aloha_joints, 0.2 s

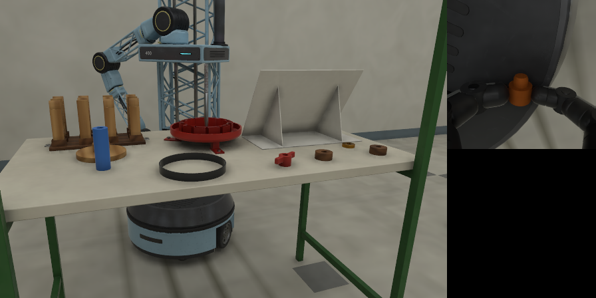R joints 94 109 -3 105 -5 -33 -20, 20 -235 309, 0 1 -100, 37 -93 -1, 23, tips 0 -26 158, 30 122 160, 0 20 161, -30 122 160. Torso joints 554. Base. Camera 1555 971 1063, -87 -40 -28, -42 91 2
[1.634, 1.899, -0.052, 1.832, -0.096, -0.583, -0.348, 0.15, 0.000, -0.026, 0.158, 0.030, 0.122, 0.160, 0.000, 0.020, 0.161, -0.030, 0.122, 0.160, 0.554, 0.000, 0.000, 0.000]

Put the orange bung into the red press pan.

[1.632, 1.887, -0.053, 1.850, -0.096, -0.589, -0.347, 0.05, 0.000, -0.023, 0.156, 0.030, 0.120, 0.161, 0.000, 0.014, 0.158, -0.030, 0.120, 0.161, 0.554, 0.000, 0.000, 0.000]
